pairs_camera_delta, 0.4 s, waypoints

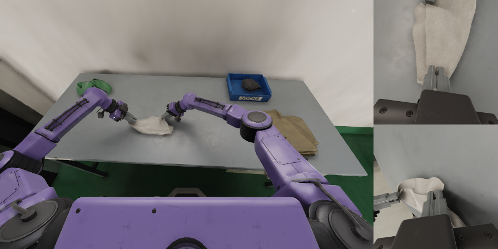R -140 -45 765, -77 37 53, 64 39 66, 3. L -303 -25 711, 47 46 75, 4 84 -54, 5. Base. Head 0 57. Camera 1452, 0 -54 -84

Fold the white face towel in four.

R: position x=+6 y=-7 z=-16 rotation rx=+4.0 ry=-1.6 rz=-3.4 grip=-1 | L: position x=+1 y=-9 z=-10 rotation rx=+0.0 ry=+0.4 rz=-0.3 grip=+1 | base forward=+0 left=+0 turn_left=+0.0
